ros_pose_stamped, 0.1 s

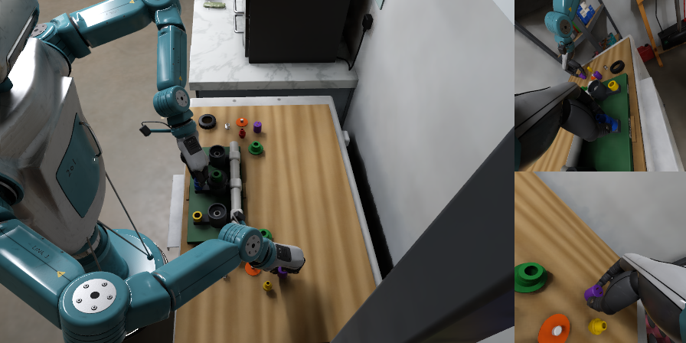R 639 -252 46, 0 0 -100, 100 1 0, 11, tips 16 28 124, 15 63 126, 6 45 63. L 426 1 77, 2 -3 -100, -56 83 -3, 6, tips 15 -32 124, 15 -63 125, 7 -44 63. Base. Camera 526 -589 900, 6 60 -80, 100 -6 3
right_pose: {position: {x: 0.6388, y: -0.2517, z: 0.0456}, orientation: {x: -0.704, y: -0.711, z: -0.001, w: 0.000}}
right_gripper: {position: 0.0111}
right_thumb: {thumb_x: 0.0155, thumb_y: 0.0280, thumb_z: 0.1244}
right_index: {index_x: 0.0151, index_y: 0.0631, index_z: 0.1255}
right_middle: {middle_x: 0.0064, middle_y: 0.0450, middle_z: 0.0629}
left_pose: {position: {x: 0.4259, y: 0.0013, z: 0.0766}, orientation: {x: -0.294, y: 0.956, z: -0.016, w: 0.004}}
left_gripper: {position: 0.0064}
left_thumb: {thumb_x: 0.0150, thumb_y: -0.0323, thumb_z: 0.1242}
left_index: {index_x: 0.0152, index_y: -0.0630, index_z: 0.1249}
left_middle: {middle_x: 0.0065, middle_y: -0.0444, middle_z: 0.0634}
base: {forward: 0.0000, left: 0.0000, turn_left: 0.000}

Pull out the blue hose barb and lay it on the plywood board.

right_pose: {position: {x: 0.6386, y: -0.2517, z: 0.0440}, orientation: {x: -0.703, y: -0.711, z: 0.000, w: 0.001}}
right_gripper: {position: 0.0000}
right_thumb: {thumb_x: 0.0150, thumb_y: 0.0314, thumb_z: 0.1234}
right_index: {index_x: 0.0156, index_y: 0.0591, index_z: 0.1245}
right_middle: {middle_x: 0.0064, middle_y: 0.0451, middle_z: 0.0630}
left_pose: {position: {x: 0.4269, y: 0.0013, z: 0.0806}, orientation: {x: -0.294, y: 0.956, z: -0.016, w: 0.003}}
left_gripper: {position: 0.0000}
left_thumb: {thumb_x: 0.0165, thumb_y: -0.0463, thumb_z: 0.1197}
left_index: {index_x: 0.0177, index_y: -0.0490, index_z: 0.1204}
left_middle: {middle_x: 0.0065, middle_y: -0.0448, middle_z: 0.0626}
base: {forward: 0.0001, left: 0.0001, turn_left: 0.000}
